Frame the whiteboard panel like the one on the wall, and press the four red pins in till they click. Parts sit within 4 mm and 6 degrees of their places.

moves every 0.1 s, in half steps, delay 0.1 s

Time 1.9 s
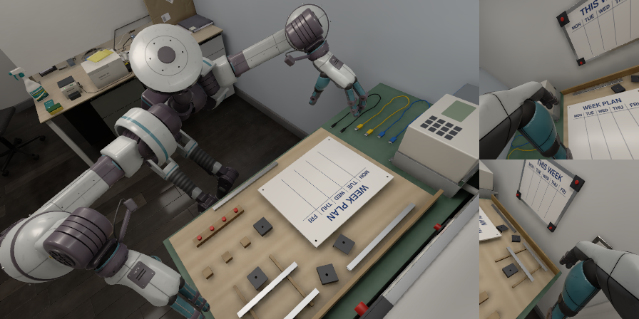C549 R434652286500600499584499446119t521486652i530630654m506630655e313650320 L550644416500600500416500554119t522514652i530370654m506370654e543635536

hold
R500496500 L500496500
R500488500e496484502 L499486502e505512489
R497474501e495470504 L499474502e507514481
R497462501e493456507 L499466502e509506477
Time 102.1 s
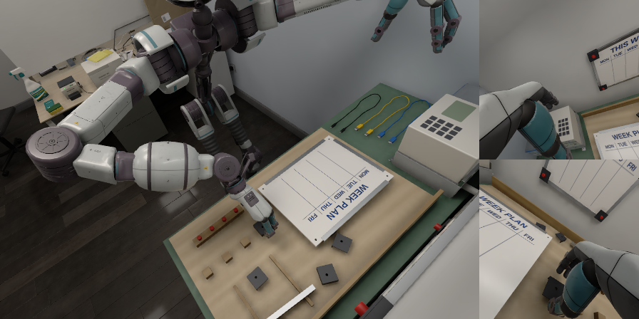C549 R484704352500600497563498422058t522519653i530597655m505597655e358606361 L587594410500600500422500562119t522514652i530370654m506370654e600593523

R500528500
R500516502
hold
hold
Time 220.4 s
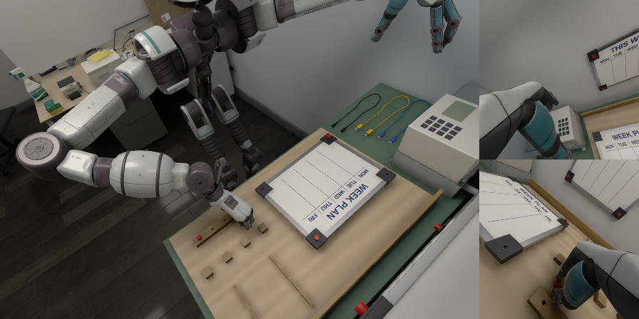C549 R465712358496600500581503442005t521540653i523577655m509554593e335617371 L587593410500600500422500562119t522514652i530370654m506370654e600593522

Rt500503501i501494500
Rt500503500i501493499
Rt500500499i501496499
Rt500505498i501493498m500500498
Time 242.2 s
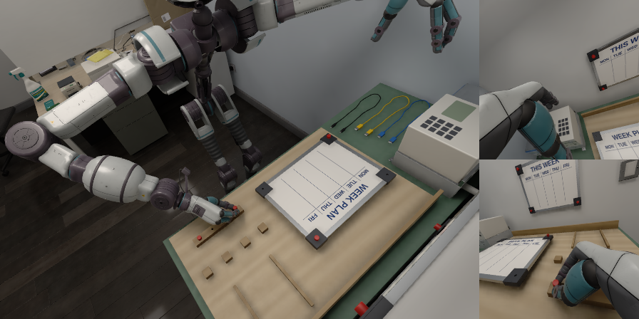C549 R457708368555575537561494421000t522544653i524574655m509556579e309620393 L587593410500600500422500562119t522514652i530370654m506370654e600593522

R502496498
R502498498
R500502498t501511497i502489497
R500506500t501507498i501493498
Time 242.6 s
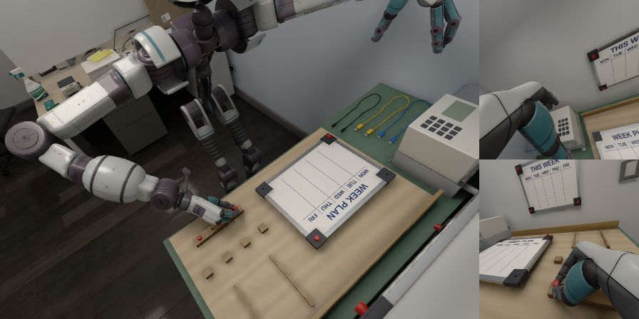C549 R457708368555575537561494421000t522544653i524574655m509556579e309620393 L587593409500600500422500562119t522514652i530370654m506370654e600593522

R500506500t500505498i501494498
Rt500507498i501492498
Rt500508498
Rt500510497i501490497
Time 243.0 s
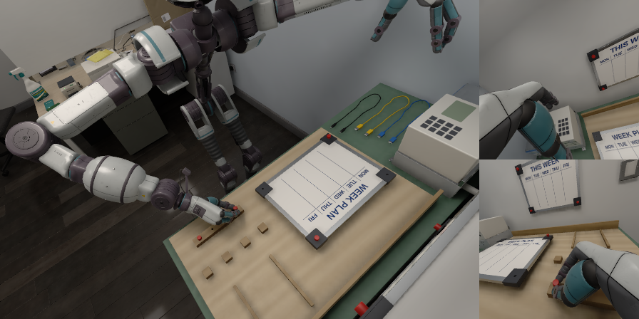C549 R457708368555575537561494421001t522544653i524574655m509556579e310620393 L587593410500600500422500562119t522514652i530370654m506370654e600593522

Rt500510497i502488496
Rt500512496i502486495
R500498500
R500492500i502487496
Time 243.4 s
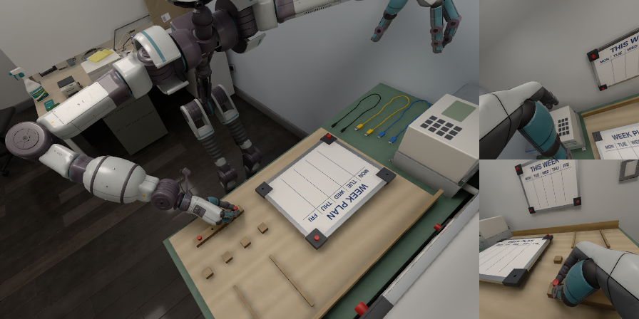C549 R457708368555575537561494421000t522544653i524574655m509556579e310620393 L587593410500600500422500562119t522514652i530370654m506370654e600593522

R500484500
R500476500t501509498i502491498
R500468500t501505499i501494499
R502466500i501494498m500500501
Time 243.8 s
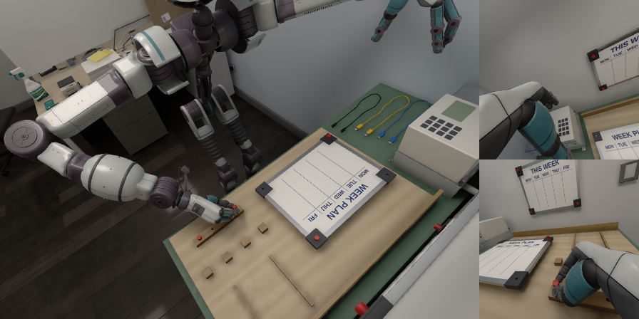C549 R457705368555575537561495421000t522544653i524574655m509556579e308619394 L587593409500600500422500562119t522514652i530370654m506370654e600593522

R502468500502500500500
R500474500
R500482500
R500490500
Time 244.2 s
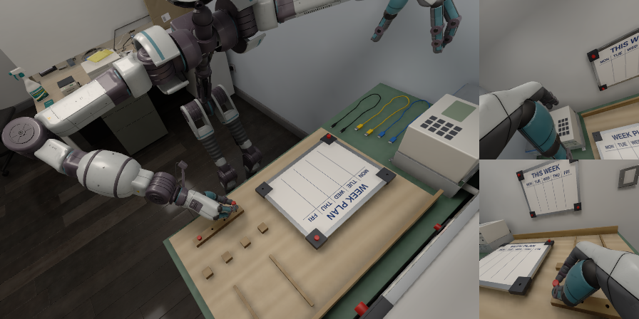C549 R457699368554575538561495421001t522544653i524574655m509556580e307618396 L587593409500600500422500562119t522514652i530370654m506370654e600593522

hold
hold
hold
R500514500
R498526500
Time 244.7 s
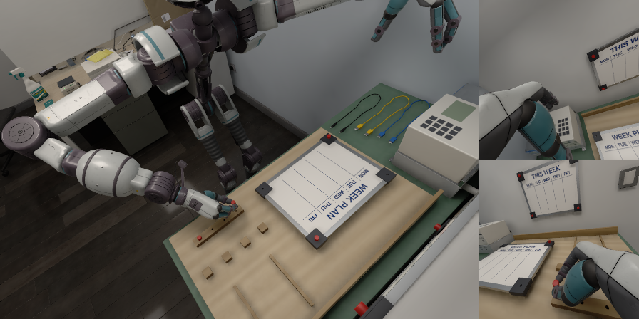C549 R457698368554575538561495421001t522544653i524574655m509556580e306618396 L587593409500600500422500562119t522514652i530370654m506370654e600593522

R498534500
R498532500
R498528502
R498520502
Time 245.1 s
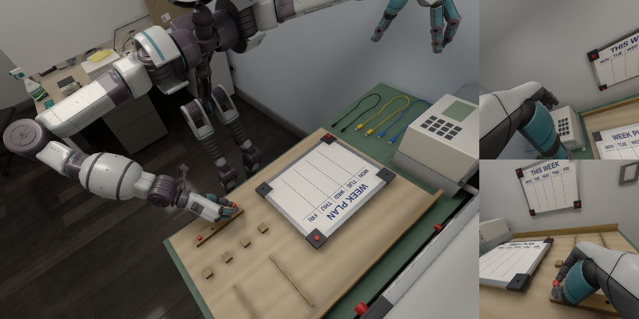C549 R457703368555575538561495421001t522544653i524574655m509556580e308619394 L587593409500600500422500562119t522514652i530370654m506370654e600593522

R500514500
R500510500
hold
hold
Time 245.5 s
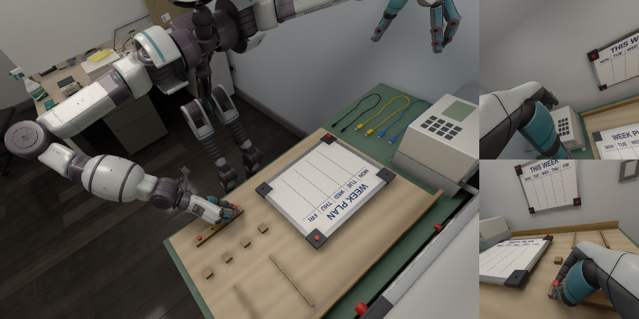C549 R457707368555575538561495421001t522544653i524574655m509556580e309620393 L587593410500600500422500562119t522514652i530370654m506370654e600593522

hold
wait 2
R500500498
hold
hold
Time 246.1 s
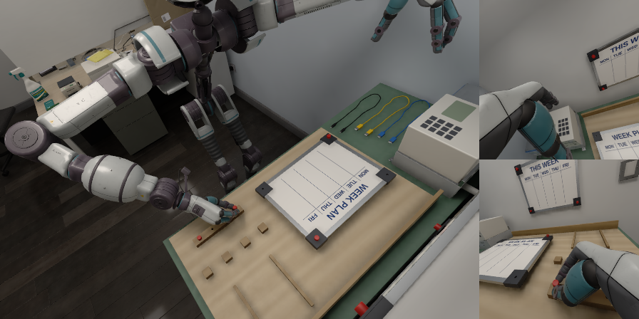C549 R457707368555575538561495421001t522544653i524574655m509556580e309620393 L587593409500600500422500562119t522514652i530370654m506370654e600593522

hold
R498502500
hold
R500504500
R500504500
R500504500
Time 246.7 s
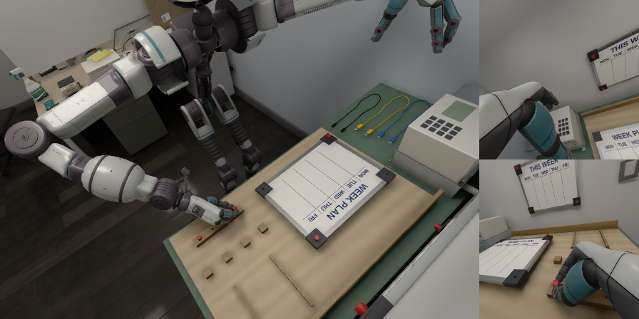C549 R457708368555575538561495421001t522544653i524574655m509556580e309620393 L587593409500600500422500562119t522514652i530370654m506370654e600593522

R500504500
hold
hold
hold
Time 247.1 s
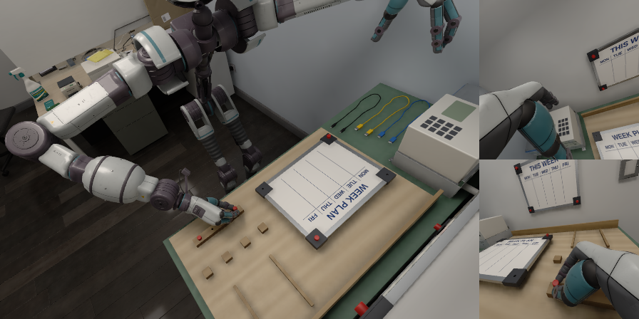C549 R457708368555575538561495421001t522544653i524574655m509556580e309620393 L587593409500600500422500562119t522514652i530370654m506370654e600593522

R500502500
R500504500
R500504500
hold
hold
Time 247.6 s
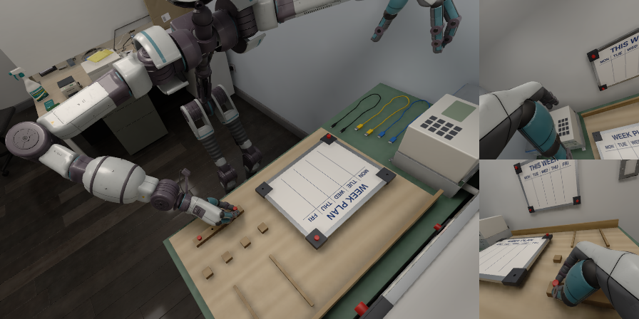C549 R457709368555575538561495421001t522544653i524574655m509556580e309620393 L587593409500600500422500562119t522514652i530370654m506370654e600593522

hold
R500502500
R500504500
R500504498
R500504498
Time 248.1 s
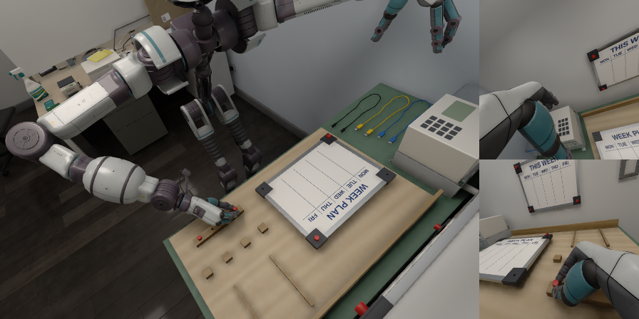C549 R457709368555575538561495421001t522544653i524574655m509556580e310620393 L587593410500600500422500562119t522514652i530370654m506370654e600593522

hold
Rt500507498m500499501
Rt499508497i501492498m500499500
Rt499510497i501491498m500500499
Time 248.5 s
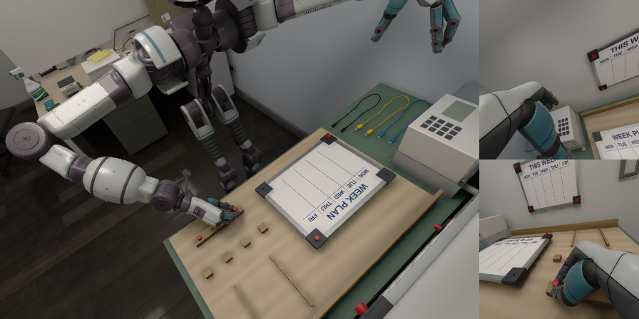C549 R457710368555575538561495421001t523543653i524574655m509556580e310620392 L587593410500600500422500562119t522514652i530370654m506370654e600593522

Rt500508498i501493498
Rt500502499i501498499m500501500
Rt500499500i500501500m500500501
hold
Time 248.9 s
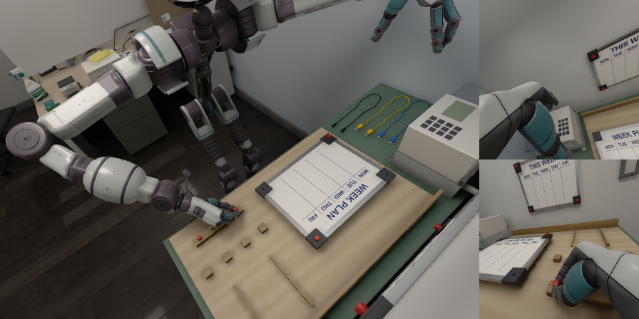C549 R457710368555575538561495421001t523544653i524574655m509556579e310620392 L587593410500600500422500562119t522514652i530370654m506370654e600593522

Rt500499501i500501500
Rt500498500
Rt500496500i500503499
Rt499490500i499507499m500499503
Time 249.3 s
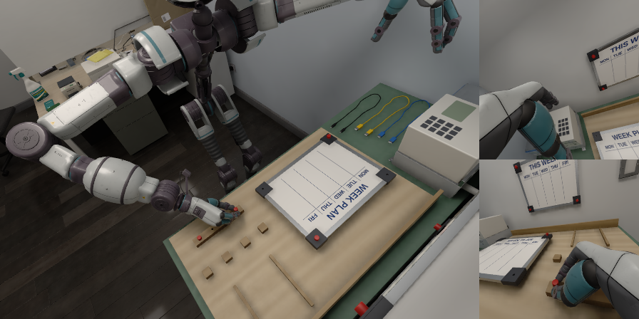C549 R457710368555575538561495421003t523543653i524576655m509556580e310620392 L587593409500600500422500562119t522514652i530370654m506370654e600593522

Rt498489500i499507500m500499506
Rt498491500i499504500m499500507
Rt499498500m499500508
Rt500501500m500500503
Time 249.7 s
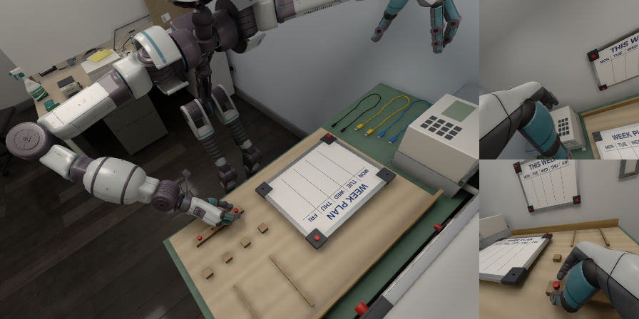C549 R457710368555575538561495421016t522532653i523583655m509554585e310621392 L587593409500600500422500562119t522514652i530370654m506370654e600593522

Rt500502500m500500503
Rm500500503
hold
R500498500t500501500m500500503
R500486500m500500501
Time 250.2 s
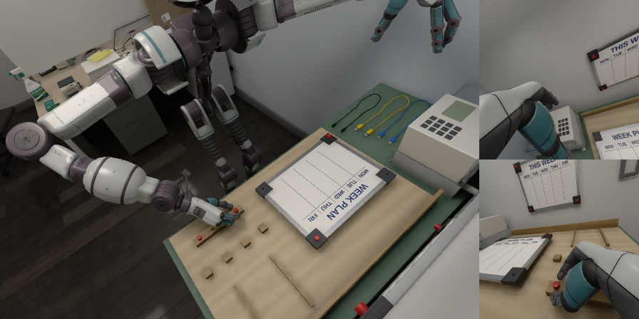C549 R457710368555575538561495421015t522533653i523583655m509554592e310621392 L587593409500600500422500562119t522514652i530370654m506370654e600593522

R500470500t500505499i500496499m500500499
R502452500t500502500i500498500m500500501
R502442500497500504500t500503500i500498500m499500500
R502446502489500516500t500506499i501495499m500500497
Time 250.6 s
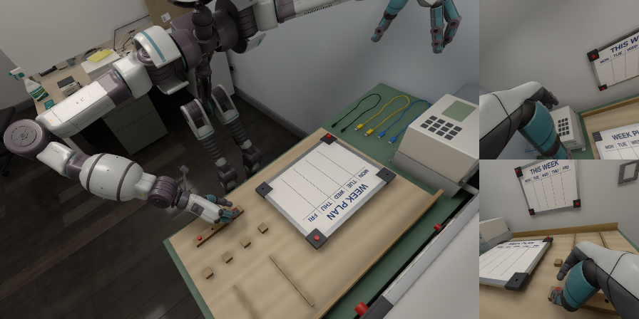C549 R457703368554575538561495421011t522536653i523581654m509554593e308619394 L587593409500600500422500562119t522514652i530370654m506370654e600593522

R502460502480500533500t500499500i500500501m500501500
R504476501471500543500t500502500i500498500m501500500
R506490499466500549500t499496501i499502501m500500502e539496456
R506500499466500551500i500501500e554492443
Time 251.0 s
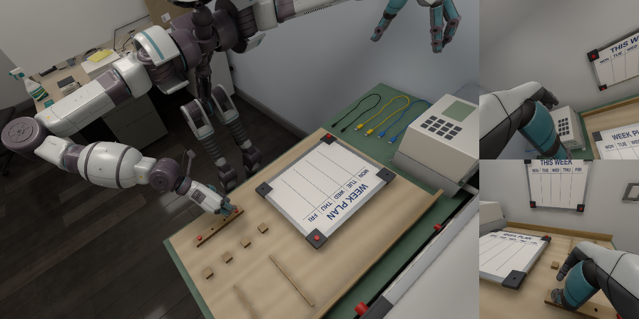C549 R456696367536591523561496421008t522538653i523579655m509555592e308618394 L587593410500600500422500562119t522514652i530370654m506370654e600593522

R505500497466500551500
R502502498471500543500t500499500i500501500
R502500498480500531500
R502502500488498518500
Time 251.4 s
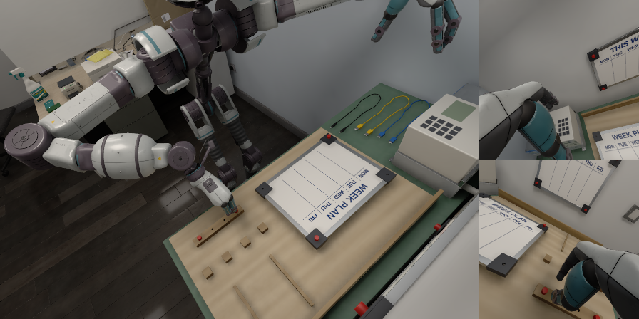C549 R455696365506600501561497421011t521536653i523580655m509554593e319616383 L587593409500600500422500562119t522514652i530370654m506370654e600593522

R500502500494498509500
hold
hold
hold
hold
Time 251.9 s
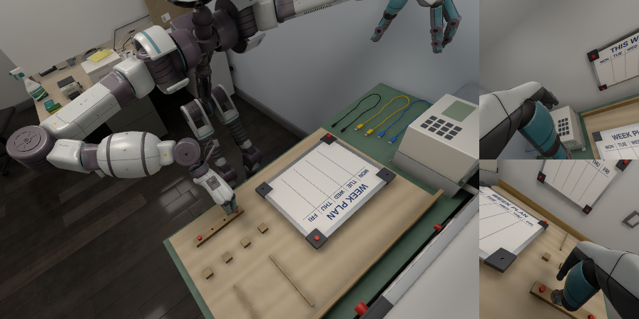C549 R455696365501600497561497421011t521536653i523580655m509554593e323616380 L587593409500600500422500562119t522514652i530370654m506370654e600593522

hold
hold
R502502502
hold
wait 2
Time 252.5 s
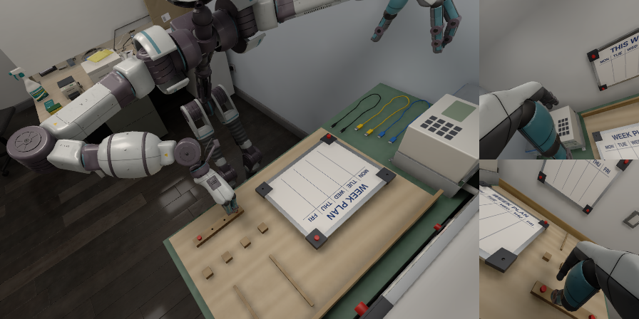C549 R455696365501600497561497421011t521536653i523580655m509554593e324616379 L587593409500600500422500562119t522514652i530370654m506370654e600593523

R507514505
R514530511
R518544514e531508477
R514548513500500502500e533508478
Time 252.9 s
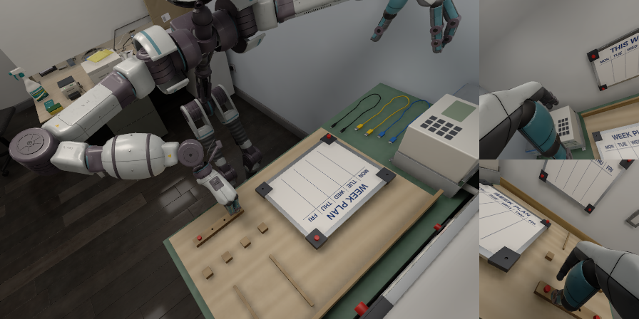C549 R457700367501600498561498421011t521536653i523580655m509554593e326617378 L587593410500600500422500562119t522514652i530370654m506370654e600593523

R509542508
R504532503
R500518500
hold
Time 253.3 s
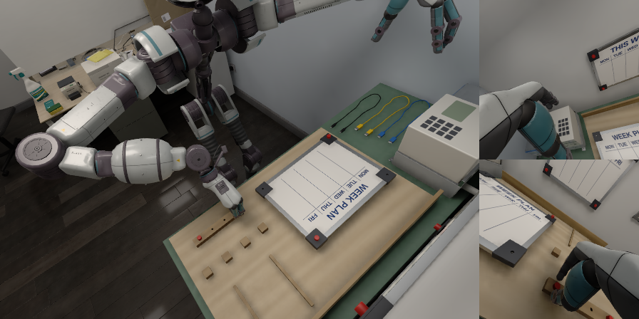C549 R459708368500600497561498421011t521536653i523580655m509554593e331619374 L587593409500600500422500562119t522514652i530370654m506370654e600593522

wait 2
R500500500t500502500i500499500
Rt500505500i500495500
hold
Rt500505500i500495500
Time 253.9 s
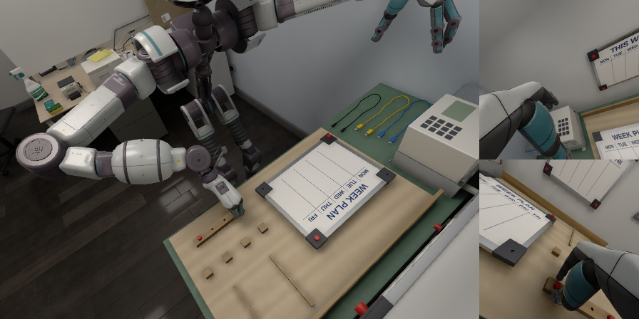C549 R459708368500600497561498421009t521537653i523579655m509554593e331619374 L587593409500600500422500562119t522514652i530370654m506370654e600593523

Rt500505500i501495500
Ri501495500
Rt500501500i500498500
Rt501508497i501492497m500500499
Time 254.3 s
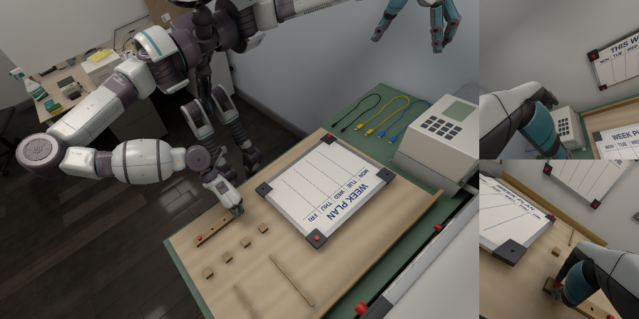C549 R459708368500600497561498421003t521541654i524575655m508554593e331619374 L587593410500600500422500562119t522514652i530370654m506370654e600593523

Rt502516494i503484494m500499496
Rt503521493i504479492
Rt502520493m500500496
Rm500500496
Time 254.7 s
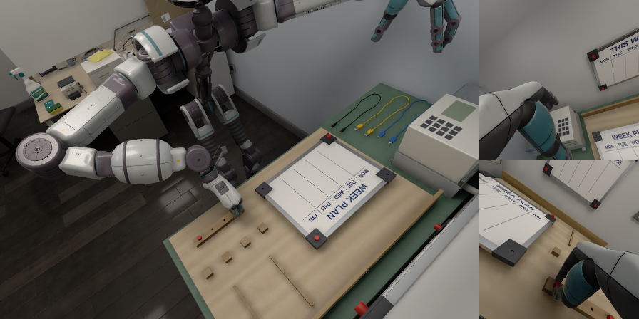C549 R459708368500600497561498421000t522543653i525573655m509554590e331619374 L587593409500600500422500562119t522514652i530370654m506370654e600593522

Rm500500496
Rm500500496
hold
R500498500t503519494m500500496
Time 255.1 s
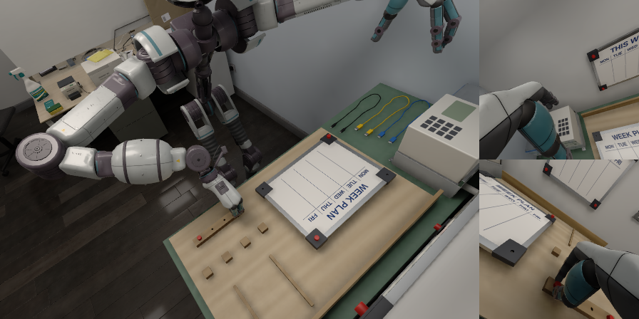C549 R459708368500600497561498421000t521543652i525573655m509554585e331619374 L587593409500600500422500562119t522514652i530370654m506370654e600593523

R500486500
R500470500m500500496
R500452500
R504440503m500501498
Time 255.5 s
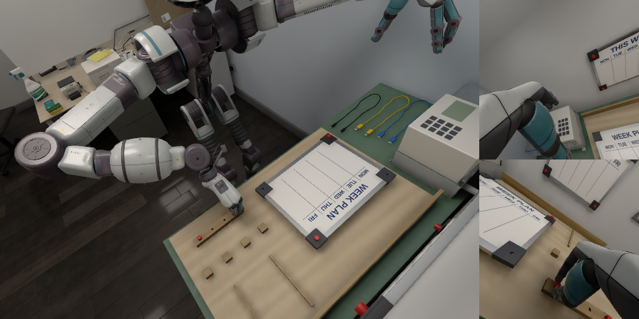C549 R459705368500600497561498421000t521543653i525573655m509554581e330619375 L587593409500600500422500562119t522514652i530370654m506370654e600593523

R522436514500490500500
R543440529500480500500e524476482
R565464543498470498500e544480470
R580486552498464498500e562490461
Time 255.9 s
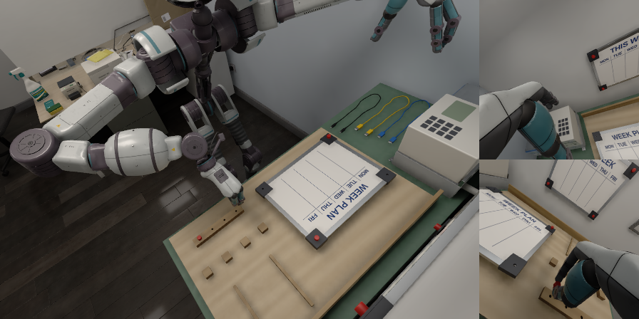C549 R461694370501600497565497424000t521543653i525573655m509555579e331615374 L587593410500600500422500562119t522514652i530370654m506370654e600593522

R583498556498462498500e573496459
R579502554498464498500t504519493m500501500e571498460
R561502542499472496500e558498472
R543500531501480496500
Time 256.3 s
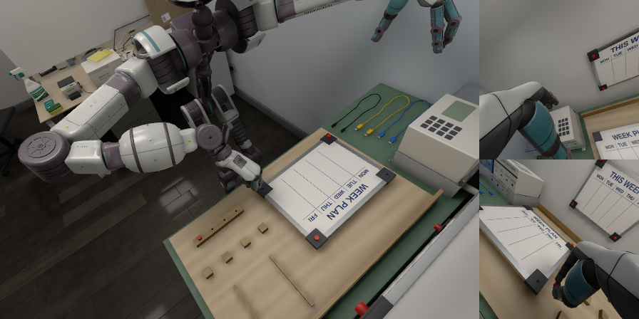C549 R479691382502600495583496445000t521543653i525573655m509555579e345613366 L587593409500600500422500562119t522514652i530370654m506370654e600593522

R523500517500488498500
R511500508
hold
R500500500
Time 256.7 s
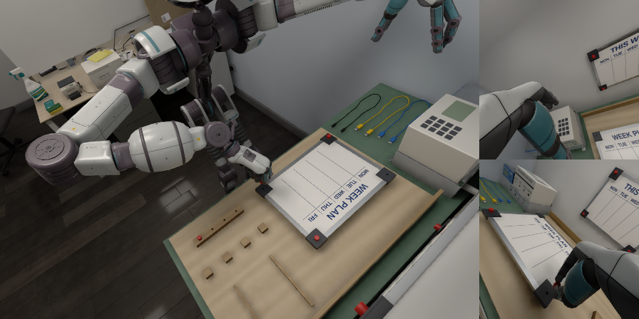C549 R485691387504600495589495454001t522544652i525573655m509556579e351613363 L587593409500600500422500562119t522514652i530370654m506370654e600593522

hold
hold
R498524500502498498500
R498544500
R498546500
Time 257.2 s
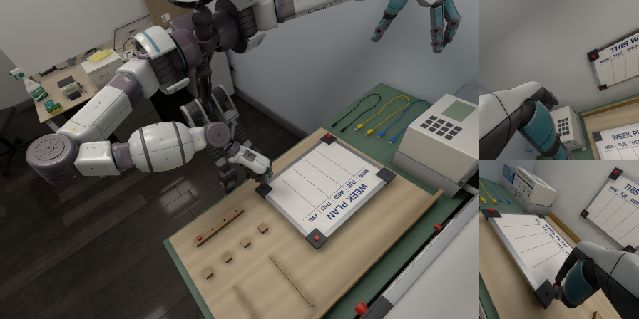C549 R485692387504600496589494454001t522544652i525573655m509556579e351614363 L587593410500600500422500562119t522514652i530370654m506370654e600593522

R500532498
R500520500t504519494
R500512502
R500506500
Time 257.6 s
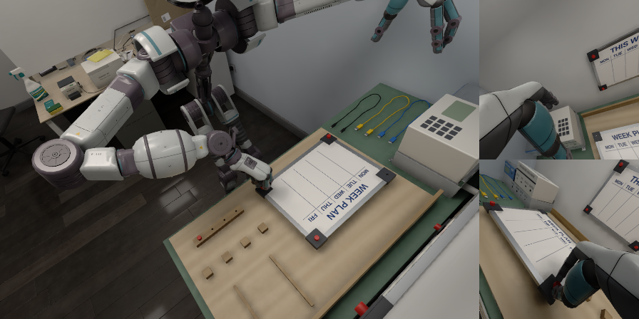C549 R485700387505600497589494454001t522543652i525573655m509556579e352618363 L587593409500600500422500562119t522514652i530370654m506370654e600593522

hold
hold
hold
R502500500
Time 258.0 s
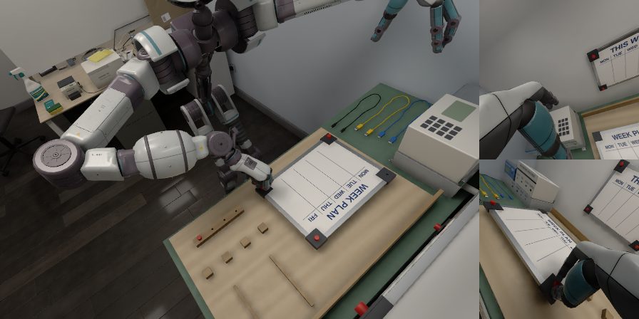C549 R485701387505600497589494455001t522543653i525573655m509556579e352619363 L587593410500600500422500562119t522514652i530370654m506370654e600593522

R504500501
R504502501
R504506501
R502508500e509496498
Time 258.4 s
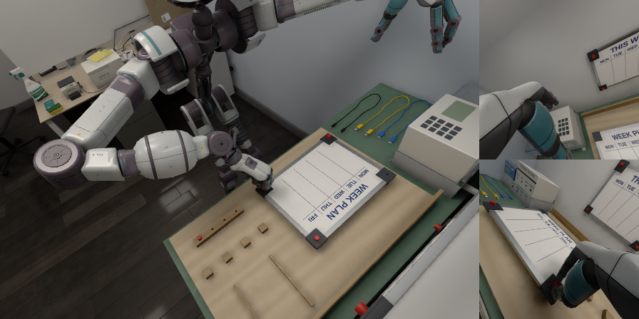C549 R486701387505600497589494455001t522543653i525573655m509556579e352619363 L587593409500600500422500562119t522514652i530370654m506370654e600593522

R500510500
R502514500
R500516500
R502512498
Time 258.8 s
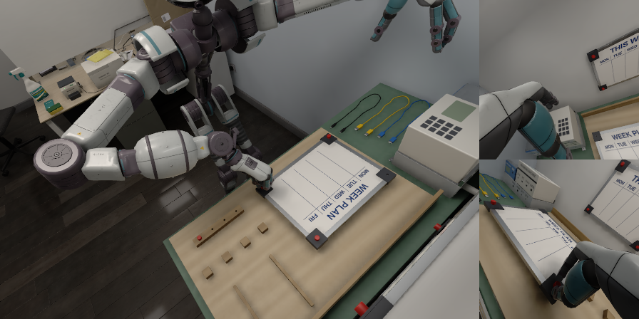C549 R486702387505600496589494455001t522543653i525573655m509556579e353618363 L587593410500600500422500563119t522514652i530370654m506370654e600593522

hold
Rt505519494
hold
R500508498t504515496i501485495
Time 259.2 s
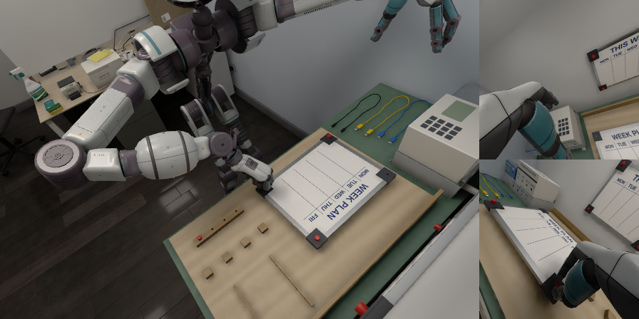C549 R486702387505600497589494455001t522543653i525573655m509556579e353619362 L587593410500600500422500562119t522514652i530370654m506370654e600593522

R500504498t501505499i500495499
R500500498t499500500i501500500
Rt500500499i501501500
Rt500500499
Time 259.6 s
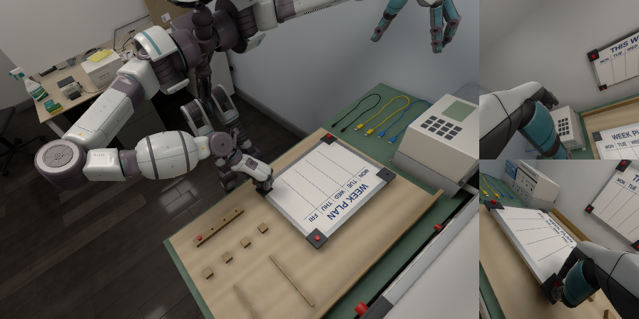C549 R486702387505600497589494455002t522542653i525574655m509556579e353618363 L587593410500600500422500562119t522514652i530370654m506370654e600593522

Rt500500499i500501500
Rt500498500i500503500
Rt500495500i499506499m500499504
Rt500494501i498505500m500500507
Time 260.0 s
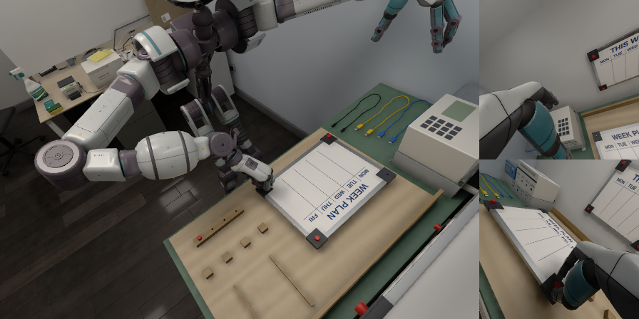C549 R486702387505600497589494455005t522540652i525575655m509556579e353619363 L587593410500600500422500562119t522514652i530370654m506370654e600593522

R500496498t500496501m500500507
R500480500t500499500m500499505
R496460497m500500503
R480450486500504500500t500501500m500500503
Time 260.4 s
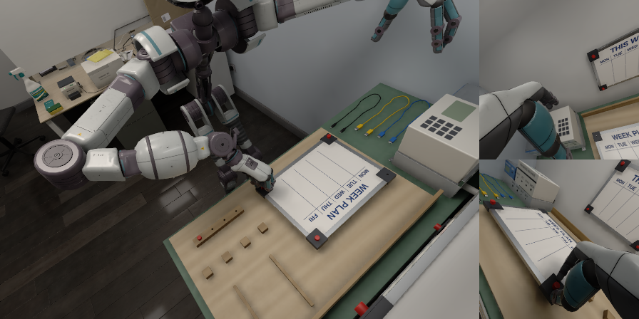C549 R486701387505600497589494455012t521535653i523581655m509555586e353618363 L587593409500600500422500562119t522514652i530370654m506370654e600593522

R461452472500508500500m500500503
R437472455500512500500m500500503e423484538
R421494444502516502500m500500503e412490546
R412506438502518502500e406502555
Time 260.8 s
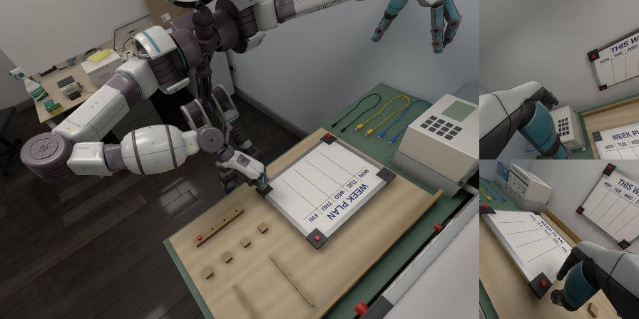C549 R478692381504600496586494450011t521536653i523581655m509555590e342614368 L587593410500600500422500562119t522514652i530370654m506370654e600593522

R412508437502516502500m500500502e413506559
R412508437500516502500e417506562
R414506437500518502500
R414506439500518502500
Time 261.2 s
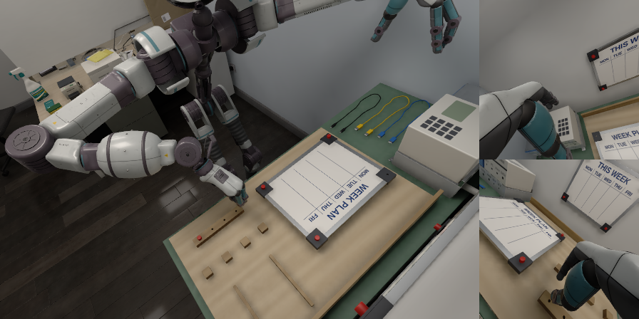C549 R460693368503600496580496440011t521536653i523581655m509555592e323615380 L587593409500600500422500563119t522514652i530370654m506370654e600594522

R414508439502516502500
R412508438502516502500
R412508437500518502500
R414506437500518502500
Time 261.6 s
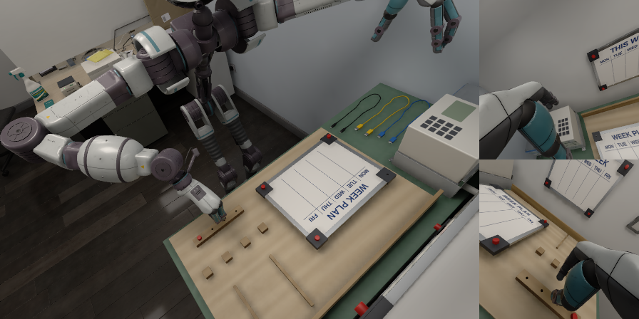C549 R442695355501600497572497431011t521536653i523581655m509555592e309616393 L587593410500600500422500562119t522514652i530370654m506370654e600593522

R417506442500516502500
R434506453500514502500
R452504464500510502500
R475502481
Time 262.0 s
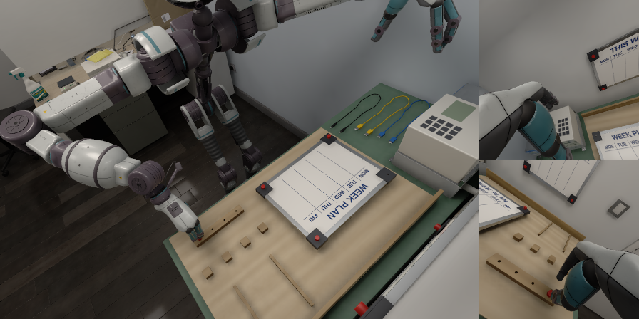C549 R425696343500600498563498423011t521536653i523581655m509555592e301617403 L587593409500600500422500563119t522514652i530370654m506370654e600593522

R489502492
hold
R500500500500502500500
hold
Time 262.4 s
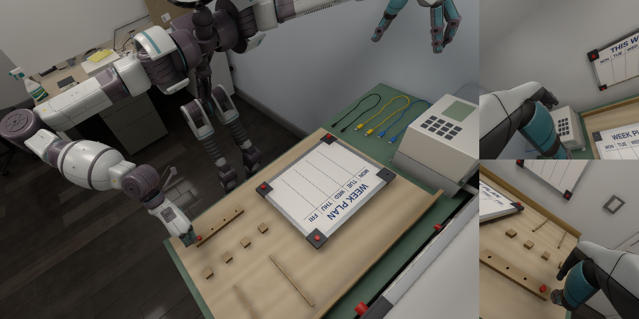C549 R422696340499600498562499422011t521536653i523581655m509555592e300617405 L587593409500600500422500562119t522514652i530370654m506370654e600593522

hold
R509516506
R516532511
R518544514
